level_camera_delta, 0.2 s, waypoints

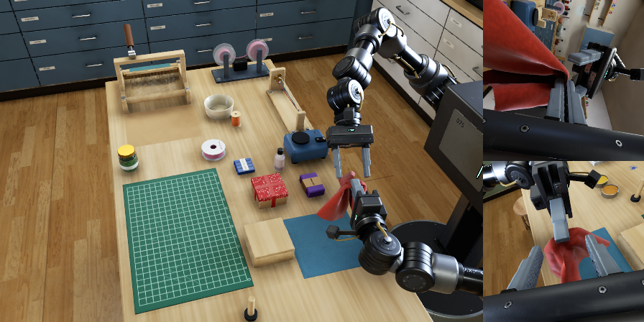R 282 779 792, 4 56 -83, -100 0 -5, 60. L 284 791 761, -5 3 100, 0 -100 3, 2. Camera 1816, 0 68 73, 100 0 0

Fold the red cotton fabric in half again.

R500503505487499499500 L500499500489500499502
